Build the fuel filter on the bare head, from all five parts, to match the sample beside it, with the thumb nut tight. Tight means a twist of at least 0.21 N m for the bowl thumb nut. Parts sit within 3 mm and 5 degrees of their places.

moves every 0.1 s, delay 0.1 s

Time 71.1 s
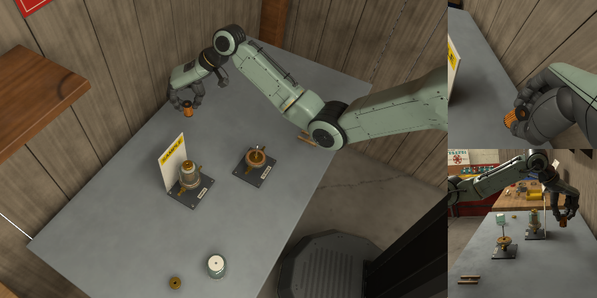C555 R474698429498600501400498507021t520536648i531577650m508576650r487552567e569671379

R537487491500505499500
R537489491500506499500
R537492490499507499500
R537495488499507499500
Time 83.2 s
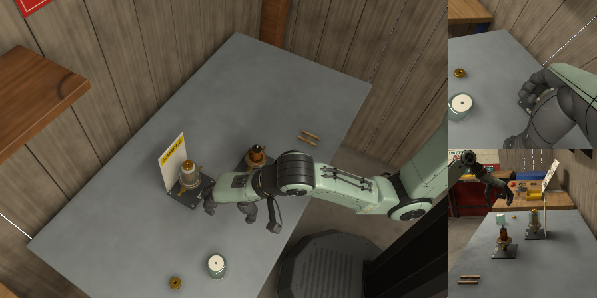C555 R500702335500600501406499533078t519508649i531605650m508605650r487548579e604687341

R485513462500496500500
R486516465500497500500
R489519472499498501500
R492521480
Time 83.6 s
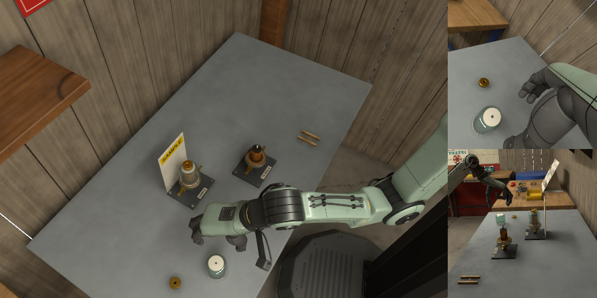C555 R494709320500600502404499529078t519507649i531605650m508605650r487548579e599686338

R495520488
R497516494
R499509498
hold
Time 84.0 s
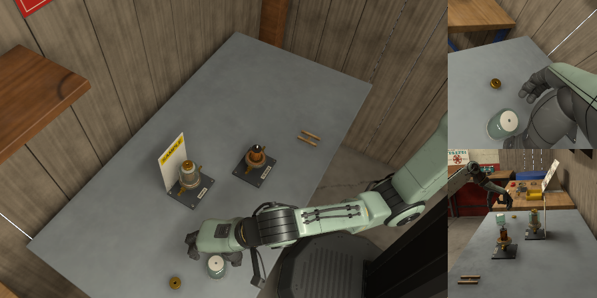C555 R492716316500600501404499529078t519507649i531605650m508605650r487548579e599686338

hold
hold
R500504500t500503500i500497500m500497500
R500509499t500504500i500495500m500495500
R501514499t500504500
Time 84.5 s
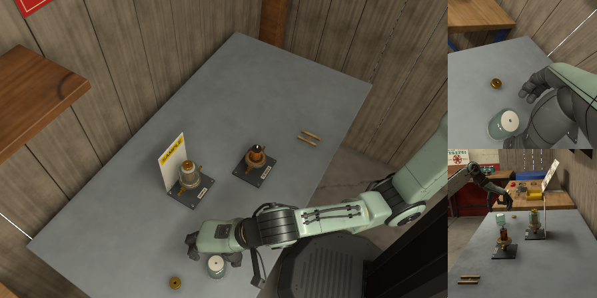C555 R492717316499600501404499529075t519509649i530603650m508603650r487548579e600687338

R501517499t500501500i500499500m500499500
R500518499t500505500i500498500m500498500r500500498
R500517499t500501500i500499500m500499500r500500501
R500514500t500502500i500498500m500498500r500500501
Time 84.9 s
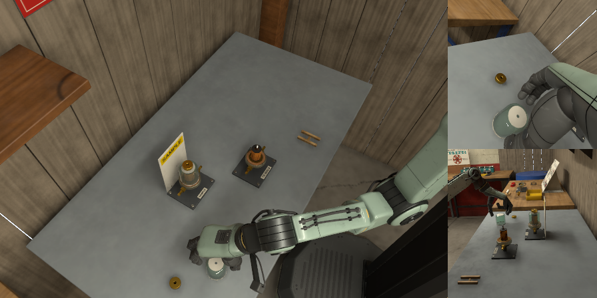C555 R492725315499600501404499529067t519513649i530599650m508600650r487548578e602687339

R500510500t500499500i500501500m501500500
R500506500i500501500
R500504500m500501500
hold
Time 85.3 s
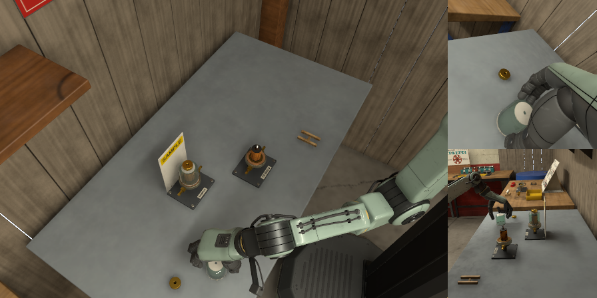C555 R492729315499600501404499529067t519513649i530600650m509599650r487548580e603687339

hold
R500500500
hold
Rt500501500i500498500m500498500
Rt500504500i500495500m500495500
hold
Rt500504500i500495500m500495500
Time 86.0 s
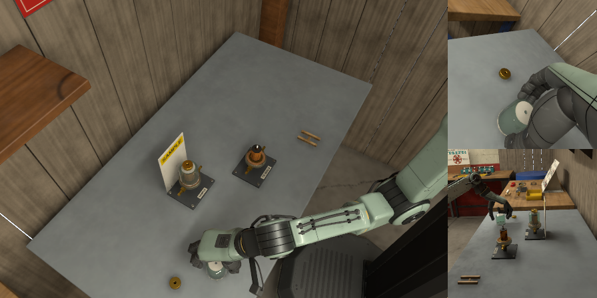C555 R492729315499600501404499529063t519515649i530596650m508597650r487548580e603687339

Rt500504500i500495500m500495500
Rt500504500i500495500m500495500
Rt500504500i500495500m500495500
Rt500504500i500495500m500495500
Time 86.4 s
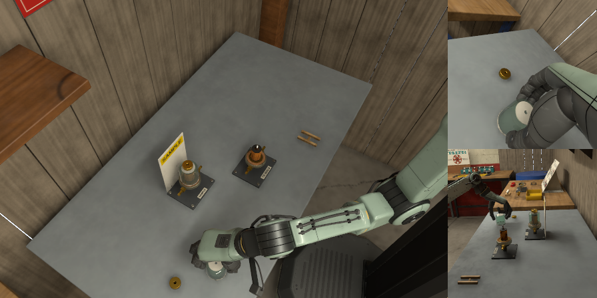C555 R492729315499600501404499529052t520519649i530591650m508591650r487548580e603687339

Rt500501500i500499500m500499500
Rt500506499i500498499m500498499r500500499
Rt501511498i500496499m500496498r500500496
Rt501514498i499494499m500494498
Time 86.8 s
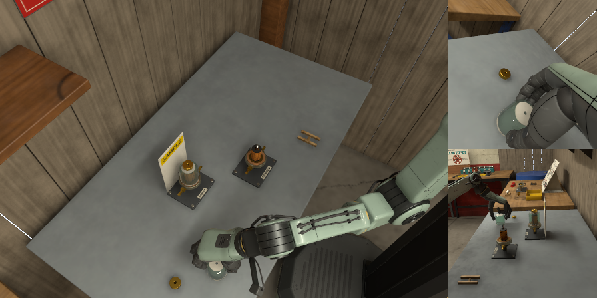C555 R492729315499600501404499529050t519520649i531589650m508589650r487548578e603687339

Rr500500496
Rt501513498i499493499m500493499r500500497
Rr500500497
Rr500501497
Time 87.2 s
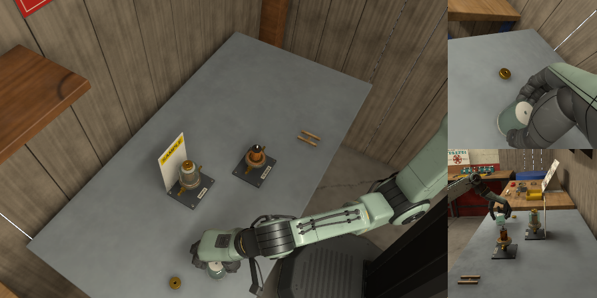C555 R492729315499600501404499529049t520521649i531589650m508589650r487548574e603687339

hold
R500499500r500501497
R500493500
R499486501r500501497
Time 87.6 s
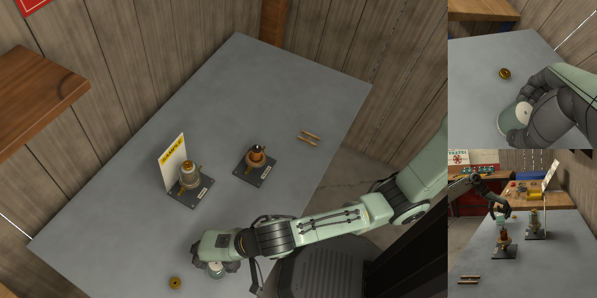C555 R492728315499600501404499529049t520521649i531589650m508589650r487550570e602687339

R499478501
R500472502
R501466506500500499500r500501499
R503463510500501499500
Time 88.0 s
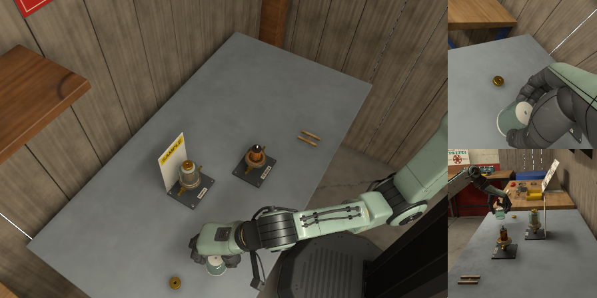C555 R492716317499600501404499529049t520521649i531589650m508589650r487551568e600687338

R506464516
R509468521500502500500
R510471525500503500500
R510475528501503499500
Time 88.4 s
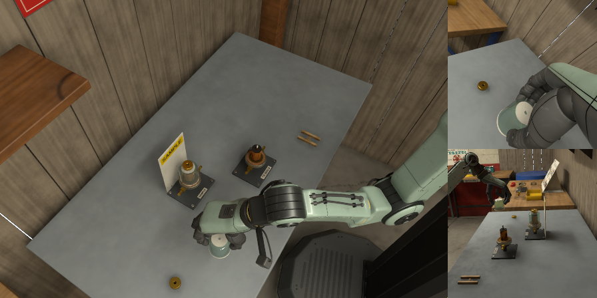C555 R496701325499600500405499532049t520521649i531589650m508589650r487551568e599686339

R511481532501503499500
R513487535500503499500
R514491536500504499500
R514492537501504500500
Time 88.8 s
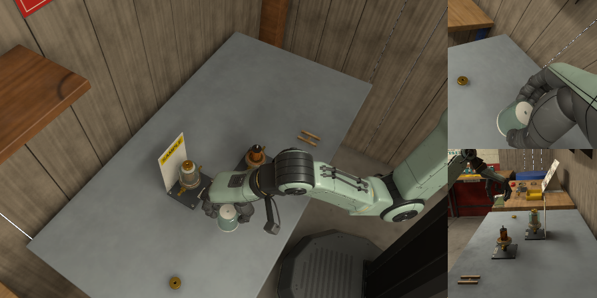C555 R501695340500600500407500536049t520521649i531589650m508589650r487551568e601687341

R514493537501504500500
R514495537501504499500
R514496537501504499500
R513497538501504500500
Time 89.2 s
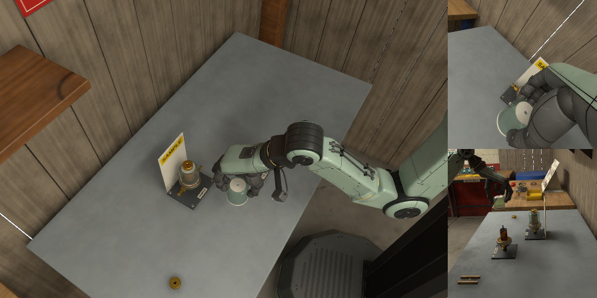C555 R508692356500600500409500542049t520521649i531589650m508589650r487551568e605687343

R513497538500504500500
R514498538500504500500
R514499537501504500500
R513500537501503499500
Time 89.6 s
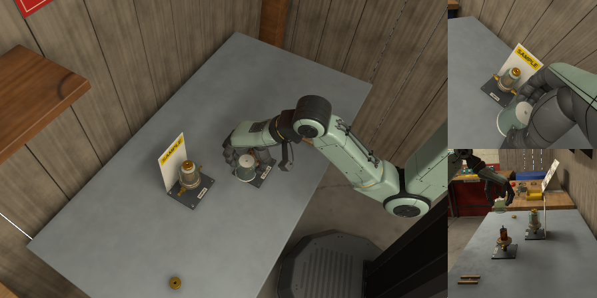C555 R514691373499600500412499547049t520521649i531589650m508589650r487551568e608687344

R513501537501503499500
R513502536501503500500
R512503532501503500500
R510503528501503500500
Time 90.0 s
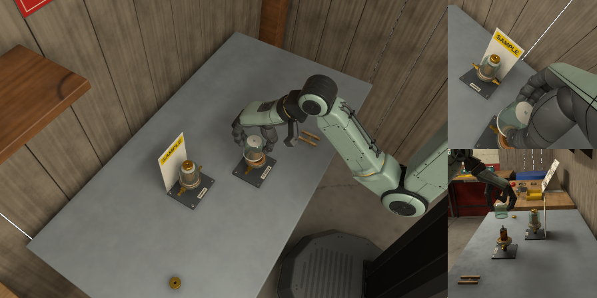C555 R520692389500600500414500550049t520521649i531589650m508589650r487551568e608687345

R508502522
R506502515501501500500
R503502508
hold
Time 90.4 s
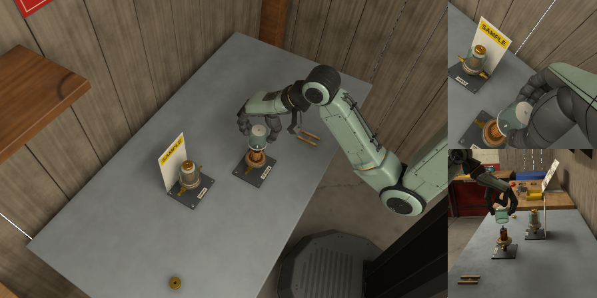C555 R523693396500600501415499552049t520521649i531589650m508589650r487551568e608687345

hold
hold
R500500500
R500502500
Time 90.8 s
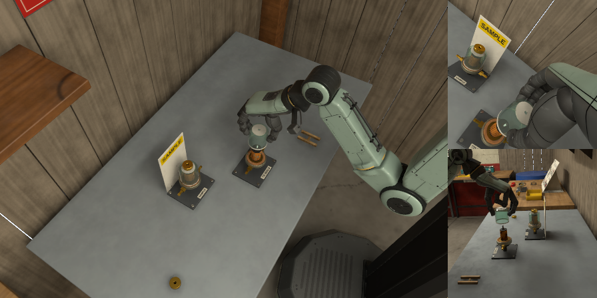C555 R523693396500600501415499552049t520521649i531589650m508589650r487551568e608687345

R500504500
R500505500
R501505500
R501505501
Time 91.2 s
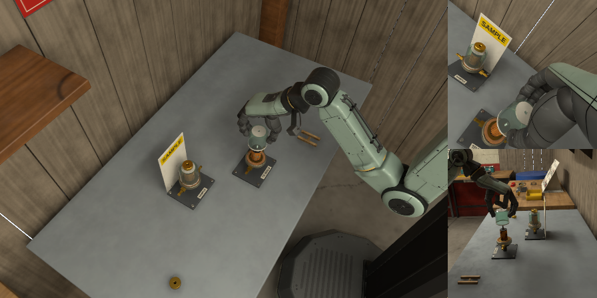C555 R523695396500600501415499552049t520521649i531589650m508589650r487551568e609687344

R500505501
R500505500
R500506499
R500506499
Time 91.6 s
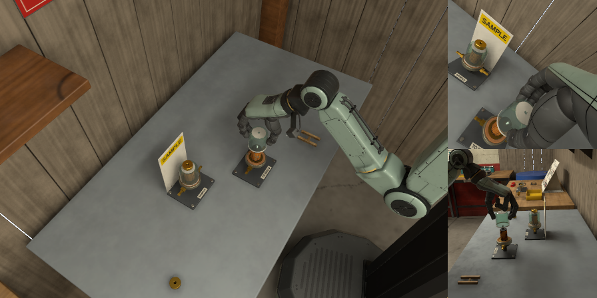C555 R523698396500600501415499552049t520521649i531589650m508589650r487551568e611687343

R500505500
R500505500
R500505500t500513498m500493498
R500506500
